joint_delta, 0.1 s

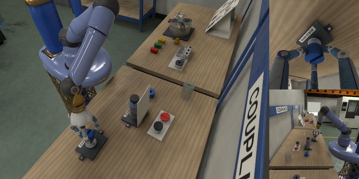R joints 160 -49 114 121 81 43 -125, 455 -245 83, 27 -16 -95, 86 49 16, 46, tips 0 -32 146, 29 17 146, -24 14 146. Torso joints 594. Base. Camera 843 -350 783, -45 48 -75, 74 68 -1

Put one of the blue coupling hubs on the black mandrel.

R505481504491516508496485t500509497i488492496m509496497 B500500500
